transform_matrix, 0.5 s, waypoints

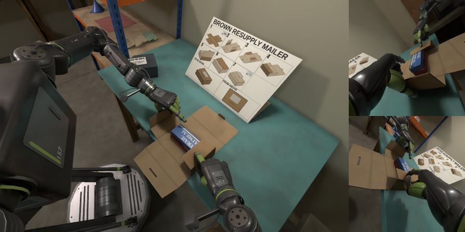R 483 -152 39, 6 33 -94, 9 94 33, 0, tips 33 78 95, 29 109 121, 6 40 64, -10 38 59, -22 38 54. L 440 80 52, 33 -39 -86, -58 63 -51, 69, tips 16 9 124, 15 -106 124, 6 -43 75, -10 -40 67, -22 -39 60. Base. Camera 327 -287 591, 18 57 -80, 96 -27 3
right matrix: -0.994 0.094 0.056 0.483 0.107 0.939 0.326 -0.152 -0.022 0.330 -0.944 0.039; gripper: 0.000; thumb: 0.033 0.078 0.095; index: 0.029 0.109 0.121; middle: 0.006 0.040 0.064; ring: -0.010 0.038 0.059; little: -0.022 0.038 0.054
left matrix: -0.742 -0.582 0.331 0.440 -0.670 0.635 -0.385 0.080 0.014 -0.508 -0.861 0.052; gripper: 0.069; thumb: 0.016 0.009 0.124; index: 0.015 -0.106 0.124; middle: 0.006 -0.043 0.075; ring: -0.010 -0.040 0.067; little: -0.022 -0.039 0.060
base: 0.000 0.000 0.000

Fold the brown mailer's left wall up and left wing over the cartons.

right matrix: -0.993 0.101 0.057 0.483 0.115 0.942 0.316 -0.154 -0.022 0.321 -0.947 0.035; index: 0.028 0.100 0.123; middle: 0.005 0.040 0.064
left matrix: -0.741 -0.576 0.346 0.448 -0.671 0.624 -0.400 0.064 0.015 -0.528 -0.849 0.050; gripper: 0.070; thumb: 0.016 0.011 0.123; index: 0.015 -0.107 0.123; middle: 0.006 -0.043 0.074; little: -0.021 -0.039 0.060
